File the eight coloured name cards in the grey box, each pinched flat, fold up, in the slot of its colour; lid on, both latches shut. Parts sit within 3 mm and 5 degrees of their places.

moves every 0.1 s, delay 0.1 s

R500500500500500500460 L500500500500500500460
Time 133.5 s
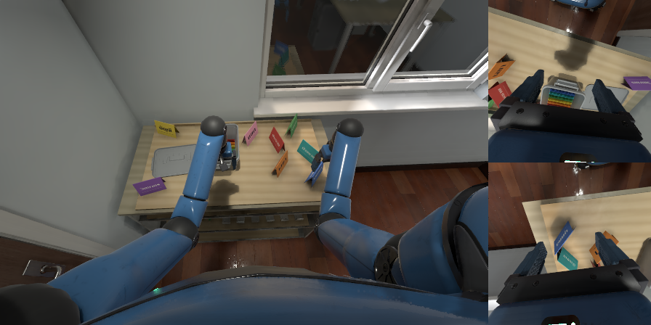C557 R585676362500600500401500488094e563640289 L478669358500600500401500487094e458635284

R500500500501497500460 L498500501502499500460
R501500501503492501460 L494500502505498499460
R502500502504484503500 L481501506504493500500
R503500504505477504460 L466502512501487503460
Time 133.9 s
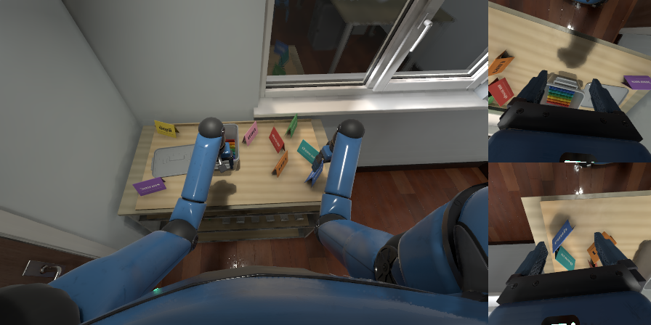C557 R586676362498600503402499479083e563640288 L476669358500600505401501485075e457636283

R503501506506473504460 L455502518500484504467
R503501507507473503472 L450503521501483504500
R503500505506479502500 L447504520502482504500
R502499503505485501500 L447505517504482504500
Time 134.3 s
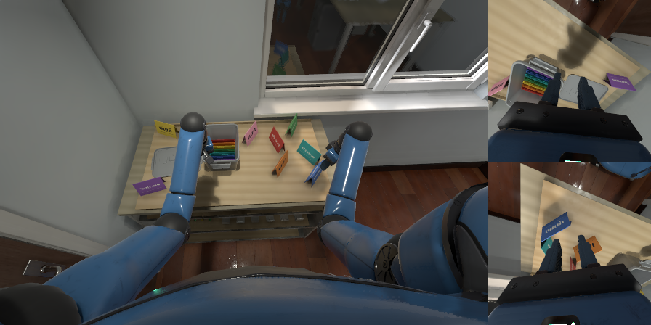C557 R587676364491599510418498443034e565640287 L456670367494600505408496461034e452635287

R501499501503491501500 L447504517505482504500
R500499500502495500500 L447503517505482503500
R500499500 L447504518506482503500
L446504518506482503500
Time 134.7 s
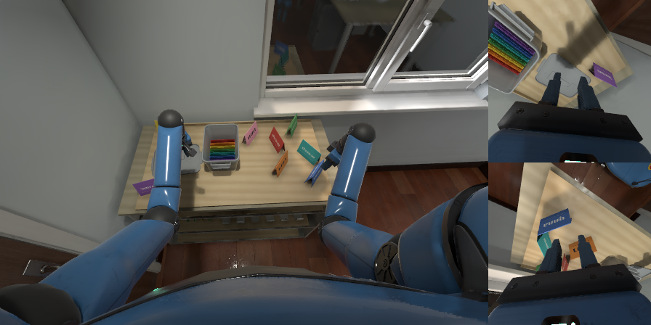C557 R588676365488599513426500433034e566641287 L432673375487599509423496437034e444632291

R500500500500500500500 L446504518506482503500
L448503518507482502500
L449502518507482502500
L448500519507482502500
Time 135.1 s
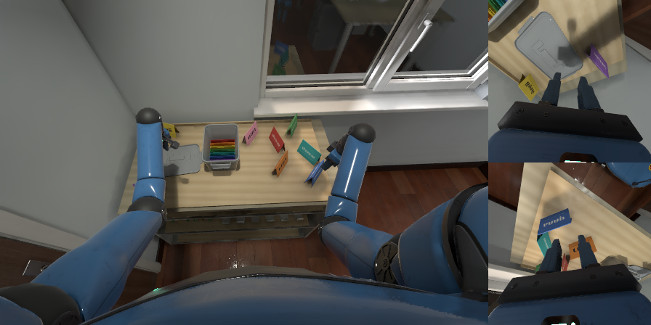C557 R588676365488599513426500433034e566641286 L409675382481597513443500418034e436628296

L449500520508483502500
L451501520508484502500
L460502517506486501500
L473501511504490501500
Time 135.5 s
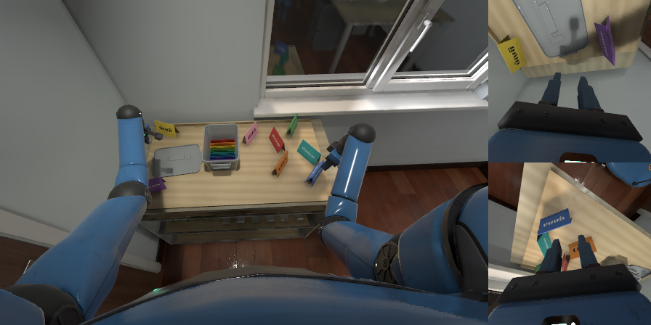C557 R588676365488599513426500433034e566641287 L387675391475595517466508406034e426619303

L484500506503495501500
L492499504502497501500
L496498502
L499498500501500500500
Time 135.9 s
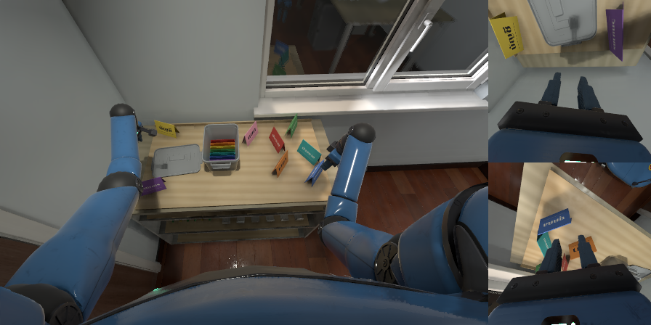C557 R588676365489599513426500433034e566641286 L380676394472594518474511404034e422613307

L500499500
hold
hold
B501500500
B504500499
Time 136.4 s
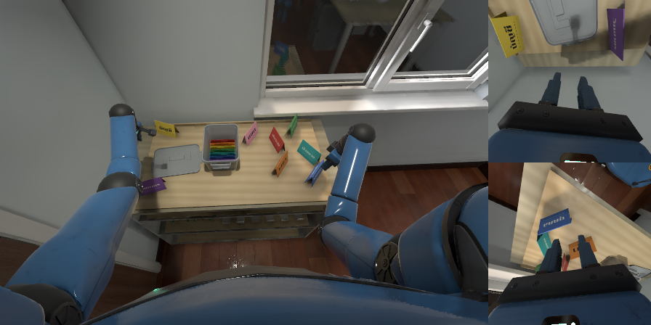C557 R588676365489599513426500433034e566641286 L380675394473594519474512404034e422613307

B508500498
B512501498
B516501498
B520500497
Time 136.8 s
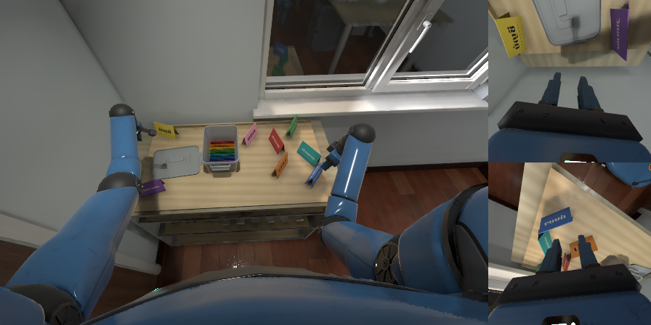C556 R588676365488598513426500433034e565641287 L380675394472594519474512404034e422614308

B523500496
B525501495
B527501494
B529501494
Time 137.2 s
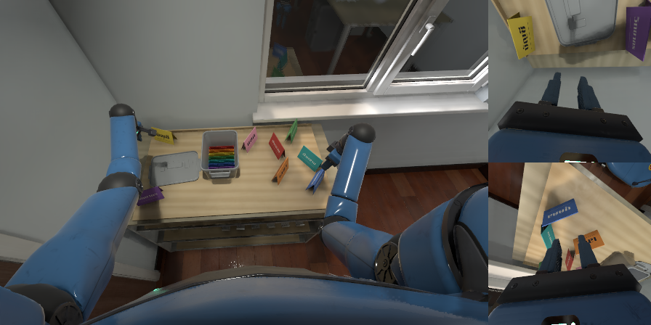C557 R588676365489599513426500433034e566641286 L380675394473594519474512404034e422613307

B531501495
B532501495
R500500501 B532501494
B532501494
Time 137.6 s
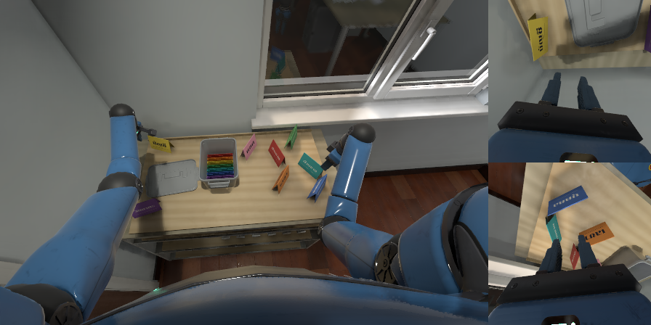C557 R588676365488599513426500433034e566641287 L380675394472594519474512404034e422613307

B532501494
B530501494
B528501495
B527501496
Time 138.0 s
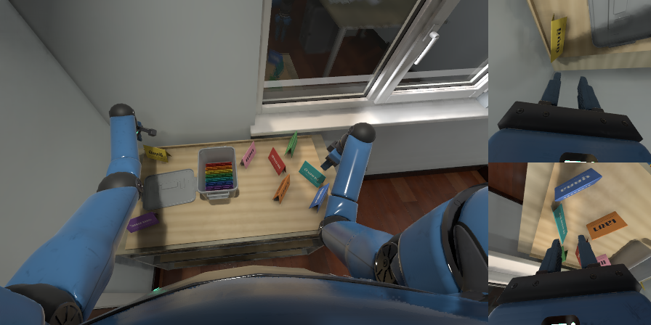C557 R588676365489599513426500433034e566641286 L380675394473594519474512404034e422613307

B524500496
B521500496
B518501496
B515501497
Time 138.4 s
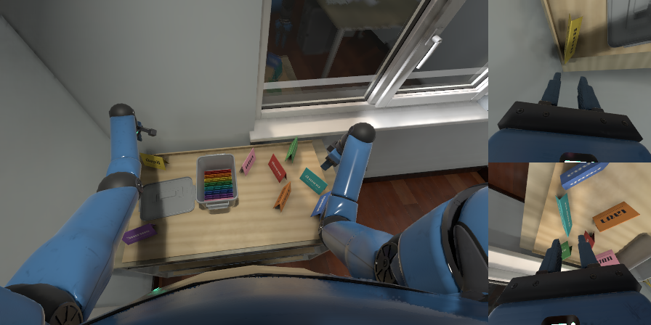C557 R588676365489599513426500433034e566641286 L380676393473594519474512404034e422613307

B511500498
B507500499
hold
hold
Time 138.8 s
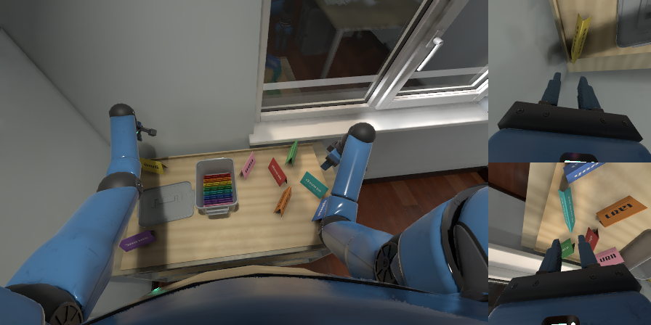C557 R588676365489599512426500433034e566641286 L380676393473594519474512404034e422613306

hold
R500501499 L500500499
R500507500e500507500 L500507500e500507500
R500514501e500515500 L500515501e500515500
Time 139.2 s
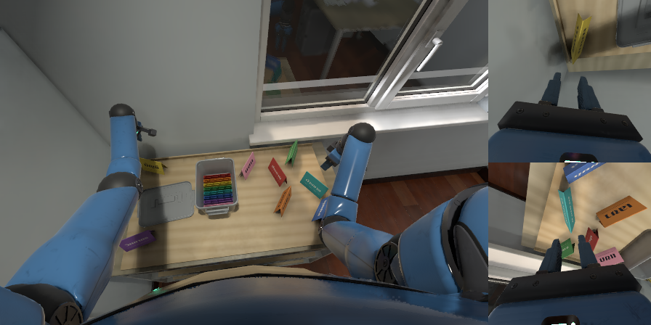C557 R588676365488599513426500433034e566641287 L380675394473594519474512404034e422613308

R500521501e500520500 L500521501e500520500
R500525501e500521499 L500525501e500520501
R500524499e500521499 L500524500e500520500
R500521498e500521499 L500521499e500520500
